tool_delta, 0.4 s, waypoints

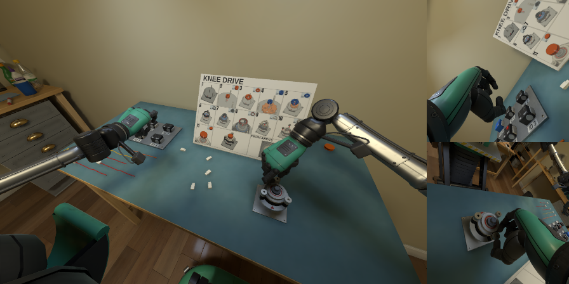R 167 384 239, -1 100 -1, -91 -1 -42, 8, tips 15 29 107, 18 61 107, 7 43 68, -10 41 60, -22 40 55. L -253 312 448, -8 70 71, -52 58 -63, 9, tips 18 -30 107, 18 -64 108, 6 -44 74, -10 -40 66, -22 -39 59. Base. Head 22 36. Camera 453, -3 68 74, 100 5 0

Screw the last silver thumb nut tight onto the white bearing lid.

R501498501501500551492t504524487i504481489m499500501r500499501l500500502 L500500500500500500499t501500500i500500500m500500500r500500500l500500500 B500500500
